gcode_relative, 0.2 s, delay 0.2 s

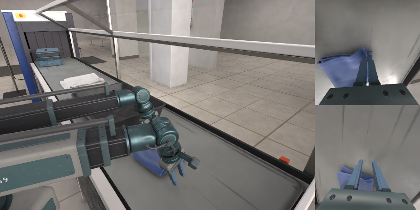R 319 -618 37, 26 -20 -94, -77 55 -33, 30. L 533 -515 34, 7 -28 -96, 80 -56 23, 4. Camera -139 -611 529, 90 13 -42, 13 -99 -1

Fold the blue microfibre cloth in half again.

T2 G91 G1 X-0.4 Y-0.1 Z0.1 A0.0 B0.0 C0.0 S31.8
